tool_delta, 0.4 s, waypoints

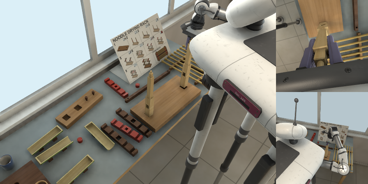R 270 788 1070, -12 98 -13, -70 0 71, 22. Base. Camera 1100, 0 72 69, 100 0 0

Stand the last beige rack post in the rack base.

R499498506500500500478 B500500500
